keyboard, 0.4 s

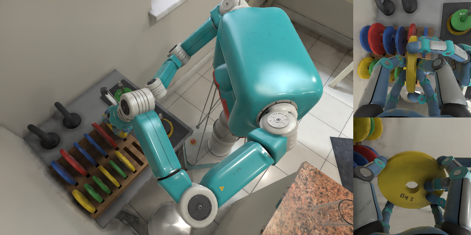R -201 689 338, -62 -8 -78, -29 -90 32, 103, tips 0 -59 124, 58 0 123, 0 58 123, -59 0 123. L -196 656 331, -49 85 18, -5 -24 97, 17, tips 0 15 123, 15 0 122, 0 -16 122, -16 0 123. Base. Camera 1670, 2 88 47, 100 -2 0

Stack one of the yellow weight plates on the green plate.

R> x15 L> z8 thumb 1 16 7 index 20 0 9 middle 3 -21 10 ring -25 0 13
